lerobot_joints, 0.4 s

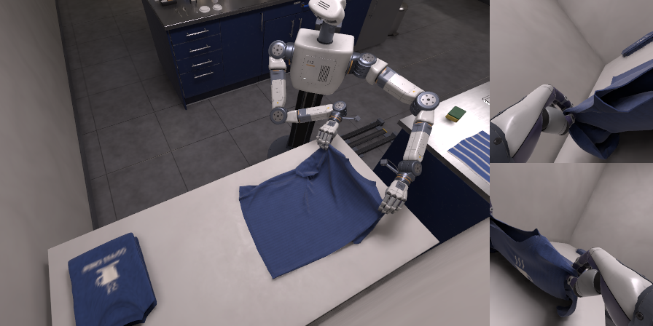R joints 40 -10 -83 100 -41 -115 87, 457 134 141, 64 -2 -77, 71 -36 60, 0, tips 16 51 119, 19 61 126, 3 56 125, -12 52 122, -27 55 109. L joints 81 60 -105 69 41 15 49, 733 398 141, 60 -24 -76, -71 27 -65, 0, tips 14 -49 120, 19 -58 126, 4 -59 125, -12 -52 122, -27 -54 109. Torso joints 679. Base. Camera 1390 -24 1183, -56 -17 -81, -28 96 0
{"right_j1.pos": 40.2, "right_j2.pos": -10.2, "right_j3.pos": -83.0, "right_j4.pos": 100.4, "right_j5.pos": -41.3, "right_j6.pos": -115.2, "right_j7.pos": 87.2, "right_grip.pos": 0, "right_thumb_x.pos": 15.8, "right_thumb_y.pos": 50.6, "right_thumb_z.pos": 119.3, "right_index_x.pos": 18.8, "right_index_y.pos": 60.6, "right_index_z.pos": 125.6, "right_middle_x.pos": 3.3, "right_middle_y.pos": 56.3, "right_middle_z.pos": 124.7, "right_ring_x.pos": -12.3, "right_ring_y.pos": 52.5, "right_ring_z.pos": 121.8, "right_little_x.pos": -27.3, "right_little_y.pos": 55.0, "right_little_z.pos": 109.0, "left_j1.pos": 80.9, "left_j2.pos": 60.3, "left_j3.pos": -104.6, "left_j4.pos": 69.3, "left_j5.pos": 41.2, "left_j6.pos": 15.3, "left_j7.pos": 49.0, "left_grip.pos": 0, "left_thumb_x.pos": 13.8, "left_thumb_y.pos": -49.1, "left_thumb_z.pos": 119.6, "left_index_x.pos": 19.2, "left_index_y.pos": -58.4, "left_index_z.pos": 125.5, "left_middle_x.pos": 4.2, "left_middle_y.pos": -59.1, "left_middle_z.pos": 125.2, "left_ring_x.pos": -12.1, "left_ring_y.pos": -52.3, "left_ring_z.pos": 121.6, "left_little_x.pos": -27.5, "left_little_y.pos": -54.5, "left_little_z.pos": 109.2, "t1.pos": 678.6, "forward.pos": 0.0, "left.pos": 0.0, "turn_left.pos": 0.0}

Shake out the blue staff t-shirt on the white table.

{"right_j1.pos": 40.2, "right_j2.pos": -10.0, "right_j3.pos": -82.9, "right_j4.pos": 100.6, "right_j5.pos": -41.2, "right_j6.pos": -115.1, "right_j7.pos": 87.2, "right_grip.pos": 0, "right_thumb_x.pos": 19.4, "right_thumb_y.pos": 72.3, "right_thumb_z.pos": 106.4, "right_index_x.pos": 19.7, "right_index_y.pos": 38.9, "right_index_z.pos": 116.3, "right_middle_x.pos": 4.3, "right_middle_y.pos": 47.8, "right_middle_z.pos": 120.6, "right_ring_x.pos": -12.4, "right_ring_y.pos": 52.5, "right_ring_z.pos": 121.9, "right_little_x.pos": -27.3, "right_little_y.pos": 55.0, "right_little_z.pos": 109.0, "left_j1.pos": 81.0, "left_j2.pos": 60.1, "left_j3.pos": -104.7, "left_j4.pos": 69.3, "left_j5.pos": 41.1, "left_j6.pos": 15.1, "left_j7.pos": 49.1, "left_grip.pos": 0, "left_thumb_x.pos": 19.0, "left_thumb_y.pos": -70.8, "left_thumb_z.pos": 107.4, "left_index_x.pos": 19.4, "left_index_y.pos": -37.1, "left_index_z.pos": 116.2, "left_middle_x.pos": 4.8, "left_middle_y.pos": -48.7, "left_middle_z.pos": 120.1, "left_ring_x.pos": -12.1, "left_ring_y.pos": -53.2, "left_ring_z.pos": 121.7, "left_little_x.pos": -27.4, "left_little_y.pos": -54.9, "left_little_z.pos": 109.2, "t1.pos": 678.6, "forward.pos": 1.4, "left.pos": -1.5, "turn_left.pos": 0.0}
